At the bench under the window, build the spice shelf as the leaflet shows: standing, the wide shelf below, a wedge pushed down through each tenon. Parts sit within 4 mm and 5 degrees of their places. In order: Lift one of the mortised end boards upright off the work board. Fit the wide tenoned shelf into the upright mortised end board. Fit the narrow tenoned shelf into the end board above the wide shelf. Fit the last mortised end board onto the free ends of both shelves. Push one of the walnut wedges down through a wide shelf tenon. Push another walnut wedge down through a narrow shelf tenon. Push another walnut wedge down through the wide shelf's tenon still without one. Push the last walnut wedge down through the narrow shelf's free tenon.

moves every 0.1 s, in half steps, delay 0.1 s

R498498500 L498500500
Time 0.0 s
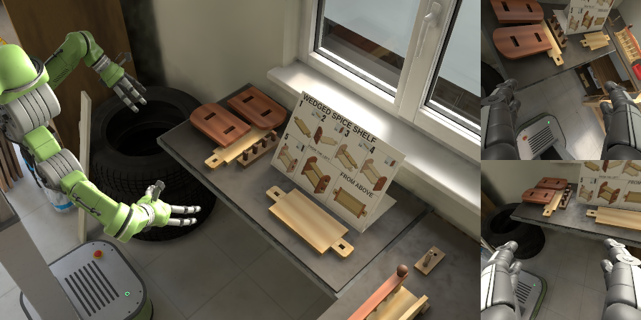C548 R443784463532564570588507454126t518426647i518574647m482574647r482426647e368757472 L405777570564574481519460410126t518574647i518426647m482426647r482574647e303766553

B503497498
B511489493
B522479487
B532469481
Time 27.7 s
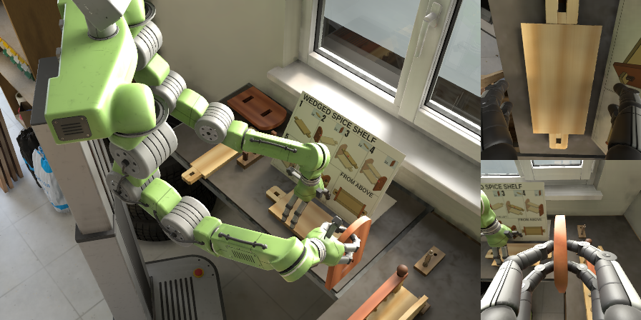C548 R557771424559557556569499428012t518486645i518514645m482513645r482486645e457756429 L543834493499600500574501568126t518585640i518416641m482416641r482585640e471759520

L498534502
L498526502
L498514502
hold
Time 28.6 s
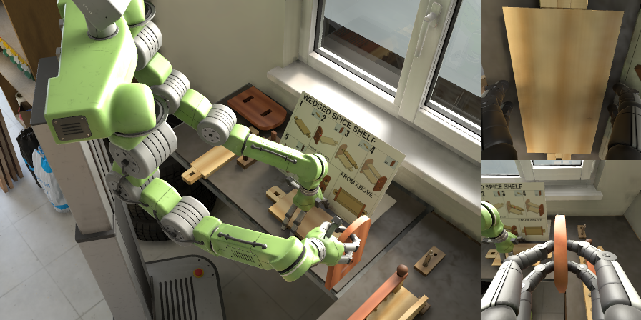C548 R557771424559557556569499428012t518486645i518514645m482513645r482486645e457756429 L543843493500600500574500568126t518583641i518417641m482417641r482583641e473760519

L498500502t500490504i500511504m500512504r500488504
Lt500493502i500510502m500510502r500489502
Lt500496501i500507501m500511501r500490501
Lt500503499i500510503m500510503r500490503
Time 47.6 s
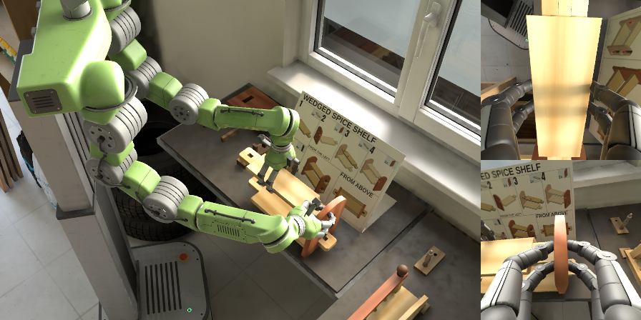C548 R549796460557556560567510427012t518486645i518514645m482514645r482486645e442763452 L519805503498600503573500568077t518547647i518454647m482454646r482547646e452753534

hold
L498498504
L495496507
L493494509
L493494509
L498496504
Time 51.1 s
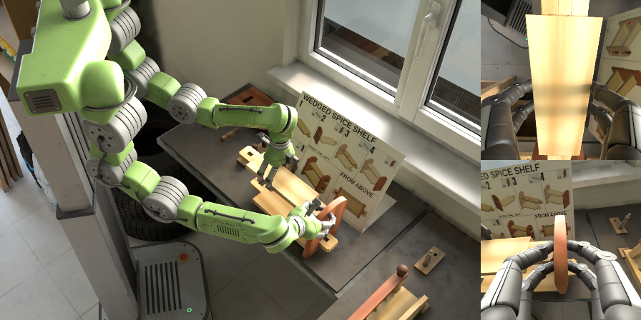C548 R549796460558556560567510426012t518486645i518514645m482514645r482486645e442763452 L519804505499600501573500568078t518547647i518454646m482454646r482547646e450754536

L507500491
L502504496
L500504500
L498504502
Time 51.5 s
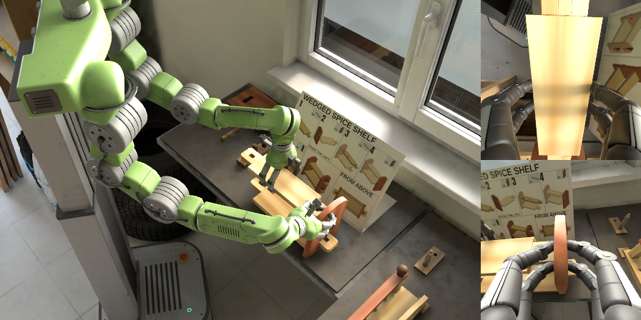C548 R549796459558555560567510426012t518486645i518514645m482514645r482486645e442763452 L521805503499600501573500568078t518547647i518454647m482454646r482547646e452753535

L500500500502500500500
L502496498504500502500
L505492495504500504500
L505492493
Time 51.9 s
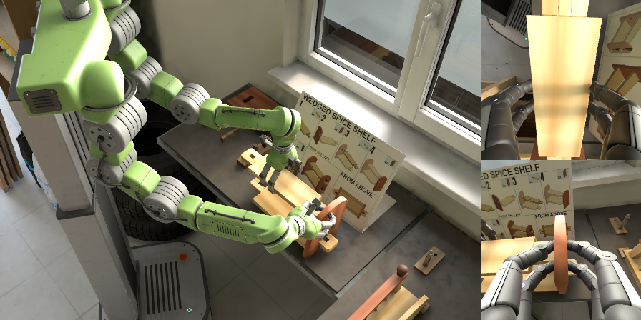C548 R549796460558556560567510426012t518486645i518514645m482514645r482486645e442763452 L521805503498600502573500568078t518547647i518454647m482454646r482547646e453752534

L505492493502500502500
L507492493502500502500
L507492493
L507492493502500500500
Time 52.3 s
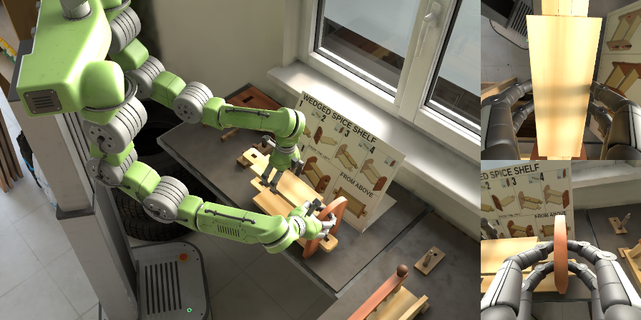C548 R549796459558556560567510426012t518486645i518514645m482514645r482486645e442763452 L522804501496600504574500568078t518547647i518454647m482454646r482547646e455750532

L505494493502500500500
L505494495502500502500
Rt501522489m499466480r499534480
hold
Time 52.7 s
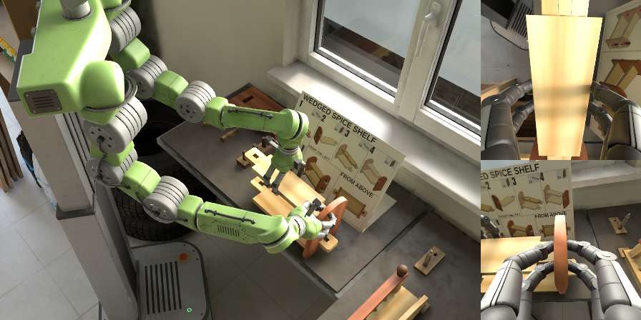C548 R549796459558556560567510426012t518486645i518514645m482514645r482486645e442763452 L524803500495600505574500568078t518547647i518454647m482454646r482547646e457747531

hold
L507496493
L516496482
L521498476
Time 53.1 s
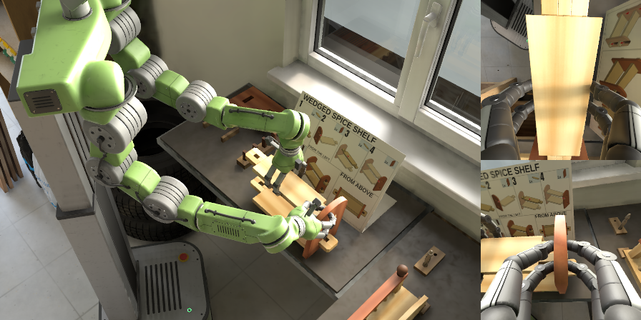C548 R549796459558556560567510426012t519486645i518514645m482514645r482486645e442763452 L524803499495600505574500568078t518547647i518454647m482454646r482547646e458746530

L519500476500500498500
L516500480
L514502486498500498500
L509502491496500498500
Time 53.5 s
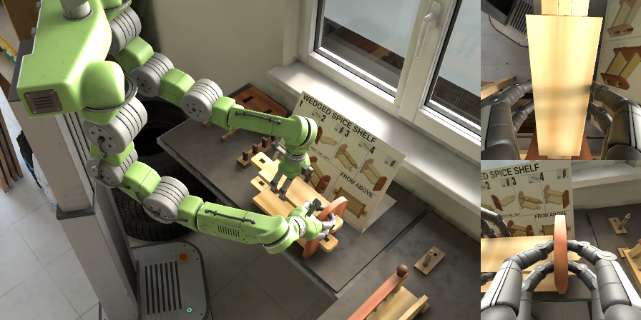C548 R549796459558555560567510426012t519486645i518514645m482514645r482486645e442763452 L529803494495600505574500568078t518547647i518454646m482454646r482547646e463742526

L505502495
L502500498498500498500
Li499543490m499542490r499456490
hold
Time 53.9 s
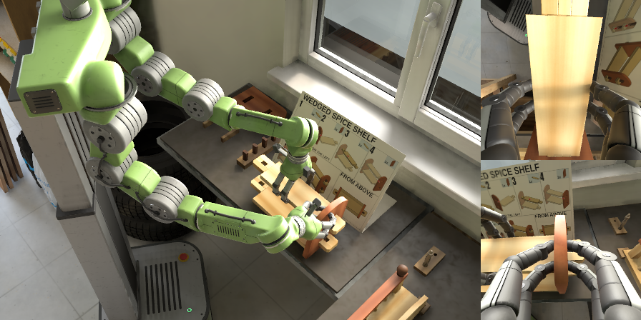C548 R549796459558556560567510426012t519486645i518514645m482514645r482486645e442763452 L530804493497600504574500567078t518547647i518454646m482454646r482547646e464741526

hold
Lt500486499i500523498m500522498r500477498
Lt500499500i500500501m500500501r500500501
Lt500501500i500499500m500499500r500501500
L500494500498498498500t500502500i500499500m500499500r500501500
L497472510498492496500t500502500i500499500m500499500r500501500
L491454527495482493500t500502500i500498500m500498500r500502500
L483462562488460486500t500508500i500491500m500492500r500508500e455550553
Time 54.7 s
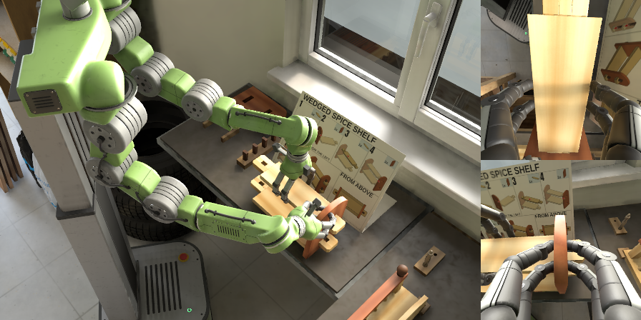C548 R549796459558555560567510426012t519486645i518514645m482514645r482486645e442763452 L530801493498600503572499569083t519550647i518451647m482451647r482549647e463742527

L470484597482440482500t500512500i500486500m500487500r500513500e431578576
L464494621478426481500t500515500i500483500m500483500r500517500
L463496625476420483500t500518499i500483499m500482499r500518499
L463500625475416487500t500516497i500483496m500482496r500518496
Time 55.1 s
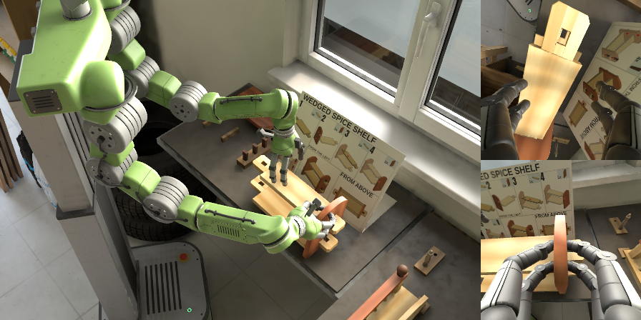C548 R549796459558555560567510427012t519486645i518514645m482514645r482486645e442763452 L527796507510599494547500588102t519559647i518441647m482441647r482559647e449755541

L463500627477412493500t500516494i500483494m500483494r500516494
L463504627478410497500
L463508625478410501500
L463512625479410506500t500503498
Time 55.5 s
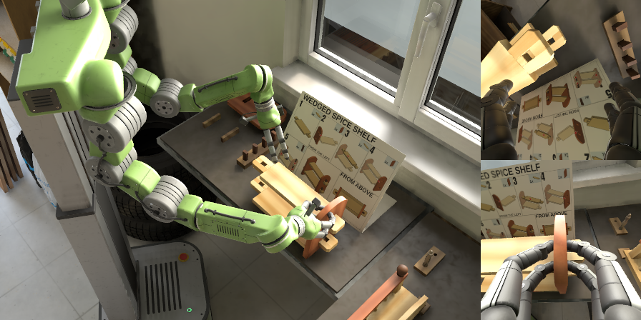C548 R549796460558555560567510427012t519486645i518513645m482514645r482486645e442763452 L518795536526596488480518596126t519582642i518419642m482418642r482581642e431763554

L463514625483410510500
L463518623486410512500
L466524621488410515500
L468530619490410517500t500499501
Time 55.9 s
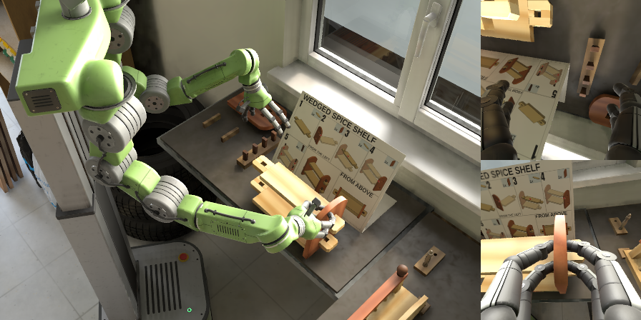C548 R549796460558556560567510427012t519486645i518513645m482514645r482486645e442763452 L510798562528596492425527561126t519585640i518416641m482416641r482583641e421764560

L468534619490410519500e508498521
L470536619492410519500
L472540620492412519500
L474544618494414519500
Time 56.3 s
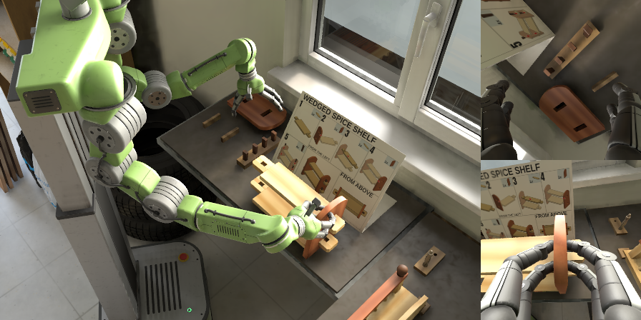C548 R549796460558555560567510426012t519486645i518513645m482514645r482486645e442763452 L503805588518598499402518499126t519584641i518416641m482416641r482583641e421763565

L474546614493418521500
L479538594494432517500
L484528569497450512500
L489516539499470506500
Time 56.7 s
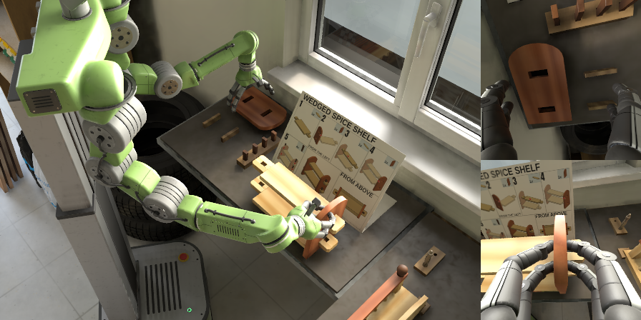C548 R549796460558556560567510426012t519486645i518513645m482514645r482486645e442763452 L498813609506600499414504449126t519584641i518416641m482416641r482583641e429760573

hold
hold
hold
hold
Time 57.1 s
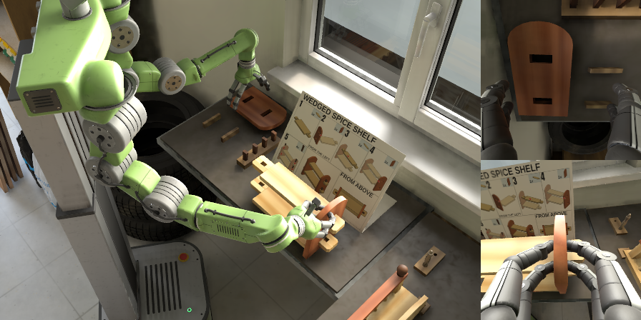C548 R549796460558556560567510426012t519486645i518513645m482514645r482486645e442763452 L496816616502600498425500434126t519584641i518416641m482416641r482583641e430759576

hold
hold
L500498498
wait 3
L511518505
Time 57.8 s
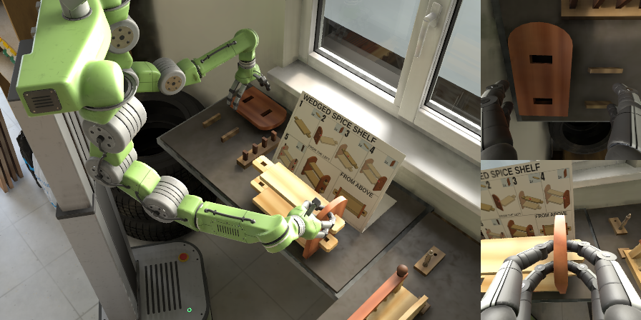C548 R549796460558556560567510426012t519486645i518513645m482514645r482486645e442763452 L497816616502600499424501434126t519584641i518416641m482416641r482583641e430759576

L524540515500500502500
L537560525
L541570529500502500500
L534566522
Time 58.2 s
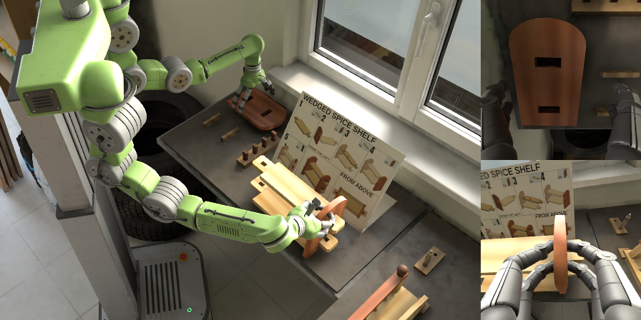C548 R549796460558556560567510426012t519486645i518513645m482514645r482486645e442763452 L502826620501600498424499435126t519584641i518416641m482416641r482583641e436759579

L521554513500500498500
L507542505
L500532500
L500518498
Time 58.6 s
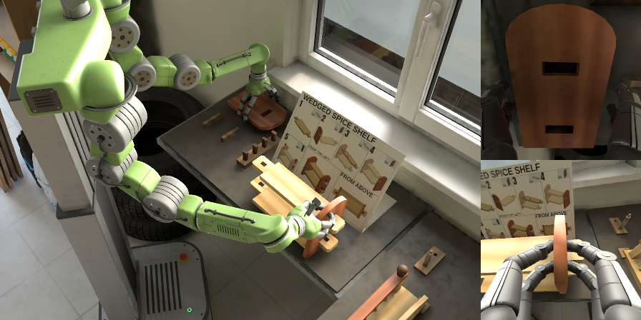C548 R549796460558556560567510426012t519486645i518513645m482514645r482486645e442763452 L506837622501600497424499435126t519584641i518416641m482416641r482583641e442760583

hold
hold
hold
L498500498t500494503i500508504m500508504r500495503
L498502498t500488506i500513506m500513506r500489506
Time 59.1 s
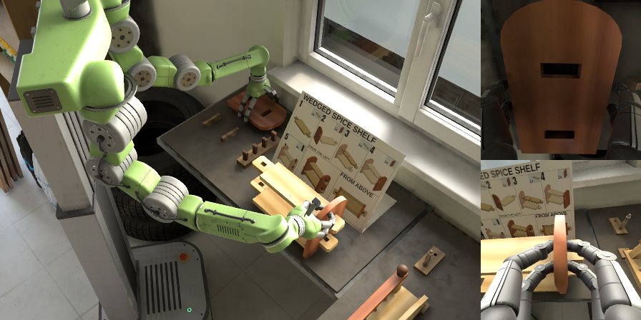C548 R549796460558556560567510427012t519486645i518513645m482514645r482486645e442763452 L506838622501600498424499435126t519584641i518416641m482416641r482583641e442761583

Lt500488505i500514505m500514505r500489505
Lt500494502i500499499m500499499r500495502
Lt500494502i500514505m500514505r500486505
L498496498t500483505i500533509m500533509r500469508
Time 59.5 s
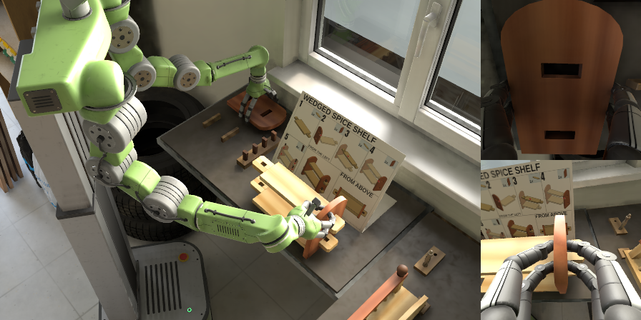C548 R549796460558556560567510427012t519486645i518513645m482514645r482486645e442763452 L506839622501600498424499435126t519576645i518421643m482421643r482578644e441761583

L491476489t500474506i500550508m500550508r500455507
L481452474496500498500t500473506i500547507m500547507
L475434443481500488500m500544507r500455507
L474430414464502480500i500544506e439506473
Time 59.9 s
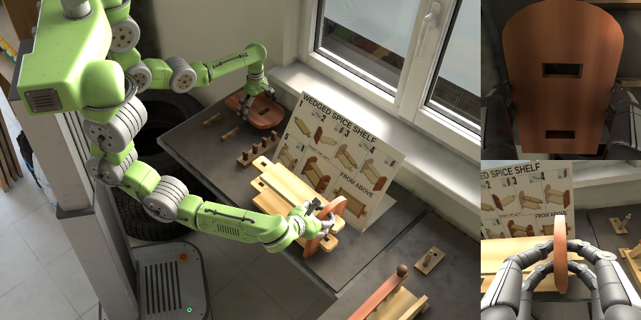C548 R549796460558556560567510426012t519486645i518513645m482514645r482486645e442763452 L504833618503600495424499435126t519576645i518425645m482425645r482576644e438761581

L479430401455504473500
L488430400449508468500
L496432401448512466500
L499432403448514464500
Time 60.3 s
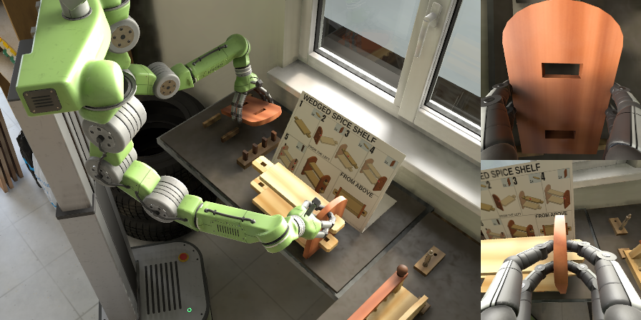C548 R549796460558556560567510427012t519486645i518513645m482514645r482486645e442763452 L500820600520593469422496438126t519577644i518425645m482425645r482576644e425762574

L501436405448514464500
L503440406446512465500
L503446404446512465500
L503454404446510465500
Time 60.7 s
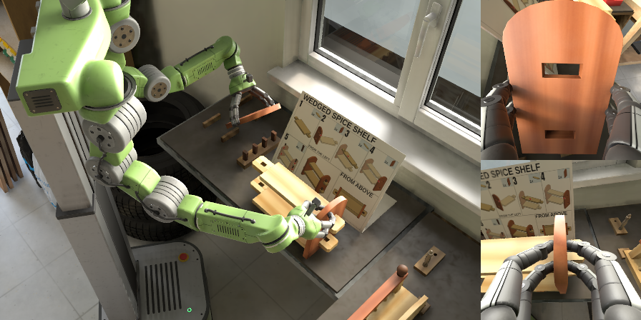C548 R549796460558556560567510427012t519486645i518513645m482514645r482486645e442763452 L501805576539563433415497448126t518577644i518425645m482425645r482576644e418762570

L498466401446508465500
L492480396446502465500
L483504389446492465500
L473530388449484468500
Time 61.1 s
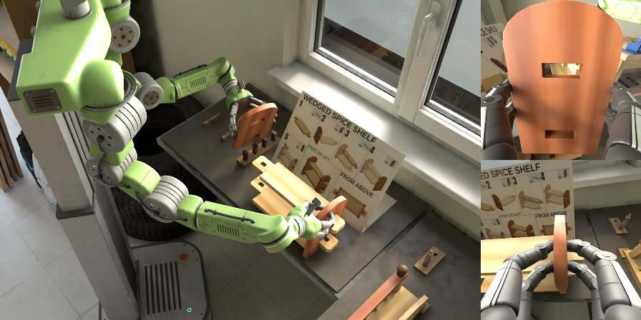C548 R549796460558556560567510427012t519486645i518513645m482514645r482486645e442763452 L501798554547524415413500451126t518577644i518425645m482425645r482576644e412765565

L460558397459474475500
L458576410470466480500
L476574433483472490500
L499556456493484495500
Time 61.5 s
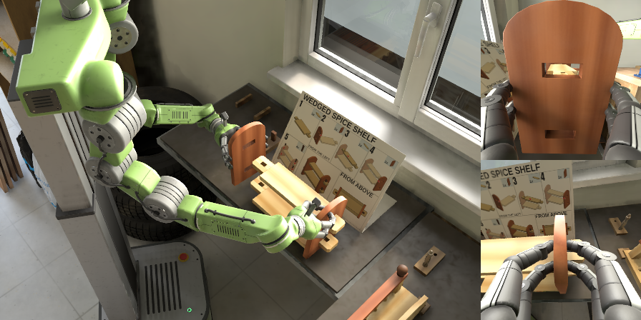C548 R549796460558555560567510427012t519486645i518513645m482514645r482486645e442763452 L495810534564493423423500436126t518577644i518425645m482425645r482576644e397772556

L509528477
hold
hold
L500500500500500502500
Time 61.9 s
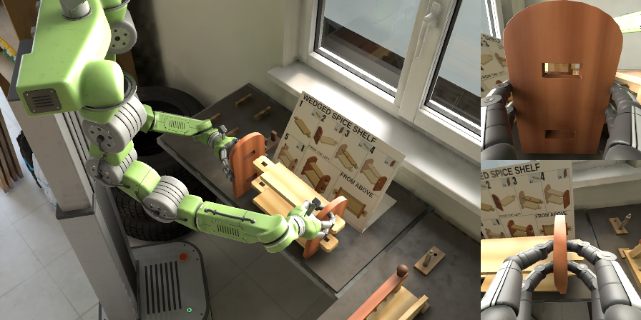C548 R549796460558556560567510426012t519486645i518513645m482514645r482486645e442763452 L496815530567490426426500433126t518577644i518425645m482425645r482576644e396774556

hold
Rt499523488i501466480m501466480r501534481 Lt500471507i500543507m500543507
hold
L504500498498500498500
L508502497496500496500
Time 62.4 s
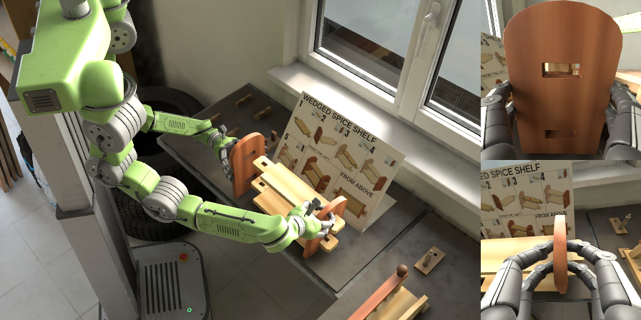C548 R549796460558556560567510426011t518486645i518513645m482514645r482486645e442763452 L496816530567491426426499433126t518577644i518425645m482425645r482576644e396774556

L510504497495502495500
L512504497494502497500
L511504495
L507500493
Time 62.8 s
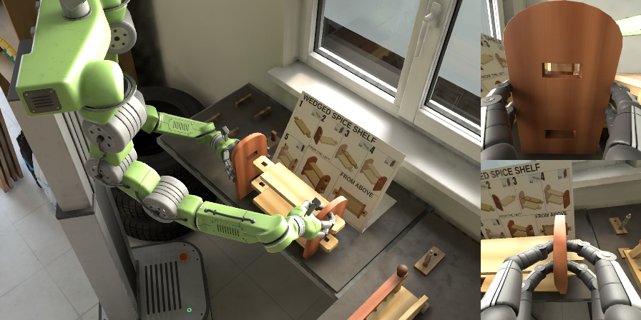C548 R549796460558556560567510426011t518486645i518513645m482514645r482486645e442763452 L498816529566486426425499433126t518577644i518425645m482425645r482576644e400776557

L505498493
L505494495
L502492496
L500492498
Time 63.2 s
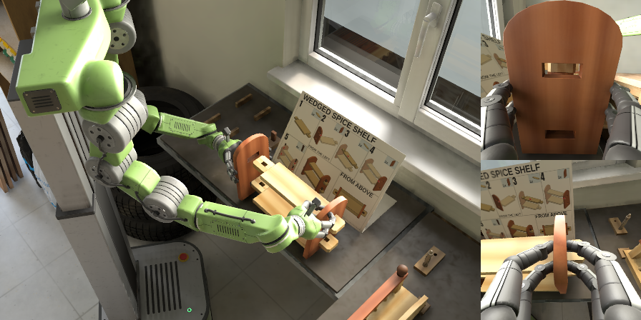C548 R549796460558556560567510426011t518486645i518513645m482514645r482486645e442763452 L499816528566486426425499433126t518577644i518425645m482425645r482576644e401776558

L502494498502500500500
L505496495504500502500
L505498491505500505500
L505500493507500505500
